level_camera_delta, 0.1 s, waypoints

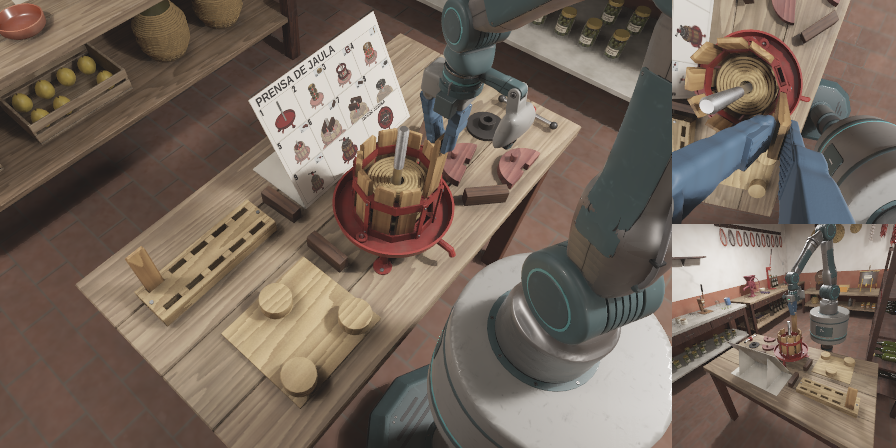R 193 685 631, 0 100 0, 75 0 -66, 11. Base. Camera 1029, 0 83 55, 100 1 0

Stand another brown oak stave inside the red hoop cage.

R500519499500500500489 B500501500
